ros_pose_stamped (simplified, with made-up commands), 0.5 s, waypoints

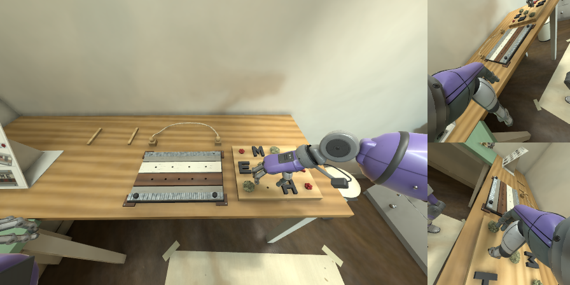R 396 -185 61, 1 1 -100, 23 97 1, 53, tips 15 14 124, 24 83 125, 6 82 125, -10 40 66. L 190 458 108, 0 0 -100, -86 50 0, 93, tips 15 8 124, 21 -98 127, 4 -102 125, -12 -103 122. Base. Head 0 47. Camera 162 0 501, 69 0 -73, 0 -100 0
right_pose: {position: {x: 0.3959, y: -0.1853, z: 0.0609}, orientation: {x: 0.116, y: 0.993, z: 0.004, w: 0.003}}
right_gripper: {position: 0.0534}
right_thumb: {thumb_x: 0.0154, thumb_y: 0.0139, thumb_z: 0.1242}
right_index: {index_x: 0.0238, index_y: 0.0830, index_z: 0.1254}
right_middle: {middle_x: 0.0063, middle_y: 0.0818, middle_z: 0.1251}
right_ring: {ring_x: -0.0097, ring_y: 0.0401, ring_z: 0.0658}
left_pose: {position: {x: 0.1905, y: 0.4579, z: 0.1081}, orientation: {x: 0.498, y: -0.867, z: 0.000, w: 0.001}}
left_gripper: {position: 0.0934}
left_thumb: {thumb_x: 0.0149, thumb_y: 0.0084, thumb_z: 0.1242}
left_index: {index_x: 0.0208, index_y: -0.0976, index_z: 0.1266}
left_middle: {middle_x: 0.0040, middle_y: -0.1024, middle_z: 0.1253}
left_ring: {ring_x: -0.0124, ring_y: -0.1026, ring_z: 0.1216}
base: {forward: 0.0000, left: 0.0000, turn_left: 0.000}
head: {pan: 0.000, tilt: 0.816}

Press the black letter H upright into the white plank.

right_pose: {position: {x: 0.4045, y: -0.2756, z: 0.0585}, orientation: {x: 0.000, y: 1.000, z: 0.001, w: 0.000}}
right_gripper: {position: 0.0564}
right_thumb: {thumb_x: 0.0154, thumb_y: 0.0110, thumb_z: 0.1244}
right_index: {index_x: 0.0238, index_y: 0.0833, index_z: 0.1256}
right_middle: {middle_x: 0.0063, middle_y: 0.0830, middle_z: 0.1254}
right_ring: {ring_x: -0.0097, ring_y: 0.0399, ring_z: 0.0657}
left_gripper: {position: 0.0935}
left_thumb: {thumb_x: 0.0147, thumb_y: 0.0088, thumb_z: 0.1240}
left_index: {index_x: 0.0210, index_y: -0.1012, index_z: 0.1255}
left_middle: {middle_x: 0.0040, middle_y: -0.1026, middle_z: 0.1253}
left_ring: {ring_x: -0.0125, ring_y: -0.1029, ring_z: 0.1215}
base: {forward: -0.0001, left: 0.0002, turn_left: 0.000}
head: {pan: 0.000, tilt: 0.817}
